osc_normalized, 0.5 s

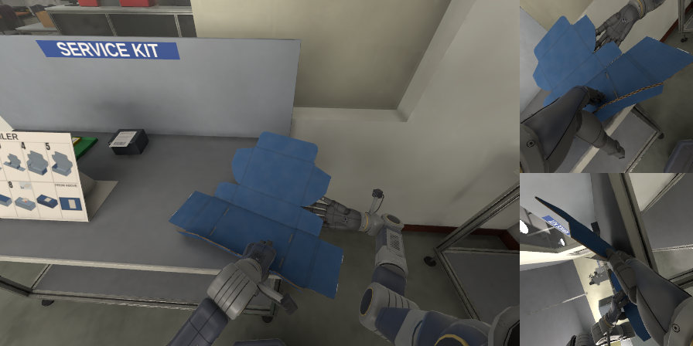R 472 -211 960, -22 74 63, 57 62 -54, 30, tips 56 104 74, 27 144 96, 5 154 100, -18 145 95, -40 124 81. L 332 -27 864, 4 -2 -100, -89 44 -4, 96, tips 15 12 123, 21 -106 124, 4 -106 125, -12 -106 122, -28 -104 103. Base. Camera 111 -4 1476, 71 -3 -70, -5 -100 0

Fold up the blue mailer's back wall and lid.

[-0.104, 0.037, 0.031, -0.169, -0.313, 0.193, 0.39, 0.000, 0.000, 0.000, 0.000, 0.000, 0.000, -0.003, -0.003, 0.010, 0.008, -0.003, 0.015, 0.007, -0.003, 0.015, 0.001, -0.002, 0.000, 0.000, 0.000, 0.000, -1.00, 0.000, 0.000, 0.000, 0.000, 0.000, 0.000, 0.000, 0.000, 0.000, 0.000, 0.000, 0.000, 0.000, 0.000, 0.000, 0.000, 0.000, 0.000]
